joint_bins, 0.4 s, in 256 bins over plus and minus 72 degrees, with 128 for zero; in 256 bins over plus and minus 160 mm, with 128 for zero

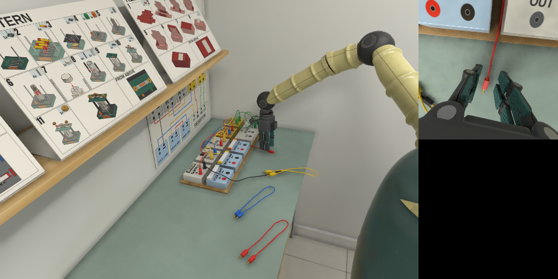R joints 123 31 23 83 133 56 4, 841 -367 862, -5 -1 -100, 28 -96 0, 35. Torso joints 599. Base. Camera 14 616 1647, 69 -52 -51, -63 -77 -6

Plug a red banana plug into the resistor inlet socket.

127 128 128 128 128 127 128 51 128 128 128 128
